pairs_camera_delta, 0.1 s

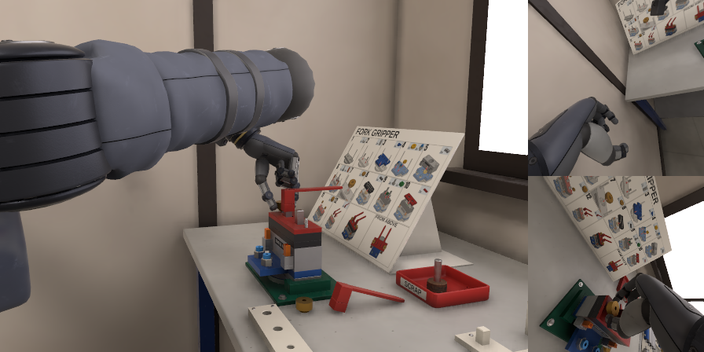R 36 52 852, 13 95 -27, 95 -5 30, 12, tips 16 28 124, 15 65 125, 7 45 63, -10 43 55, -22 42 50. L -352 -9 1007, 1 99 15, -68 11 -73, 24, tips 15 -20 124, 15 -74 126, 6 -43 74, -10 -40 66, -22 -39 59. Base. Camera 308, 0 -99 -15

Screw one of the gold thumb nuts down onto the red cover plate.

R: position x=+0 y=+0 z=+0 grip=+4 thumb thumb_x=+0 thumb_y=-2 thumb_z=+0 index index_x=+0 index_y=+3 index_z=+0 ring ring_x=-1 ring_y=-1 ring_z=+0 little little_x=+0 little_y=+0 little_z=+0 | L: position x=+0 y=+0 z=+0 thumb thumb_x=+0 thumb_y=+0 thumb_z=+0 index index_x=+0 index_y=+0 index_z=+0 middle middle_x=+0 middle_y=+0 middle_z=+0 ring ring_x=+0 ring_y=+0 ring_z=+0 little little_x=+0 little_y=+0 little_z=+0 | base forward=+0 left=+0 turn_left=+0.0
